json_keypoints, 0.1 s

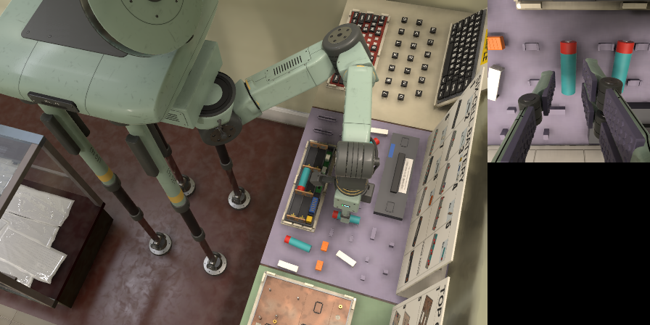R 601 -143 879, 0 0 -100, 0 100 0, 27. Camera 655 -615 1991, -26 41 -87, 94 32 -12
{"arm": {"points": [601.3, -143.5, 998.5, 601.0, -166.8, 878.4, 601.2, -119.3, 878.6]}}

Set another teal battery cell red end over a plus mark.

{"arm": {"points": [600.3, -143.4, 991.5, 600.1, -166.7, 871.4, 600.2, -119.2, 871.6]}}
